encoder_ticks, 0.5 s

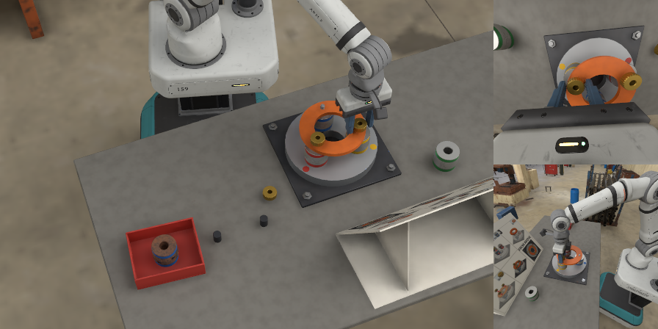R joints -41 26 87 0 67 -156, 487 369 105, 0 0 -100, 29 -96 0, 39. Torso joints 354. Camera 1563 77 1559, -56 2 -83, 7 100 -2
1583,2342,3041,2046,2806,275,39,354

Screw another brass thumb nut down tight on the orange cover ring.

1583,2342,3042,2046,2806,276,0,354
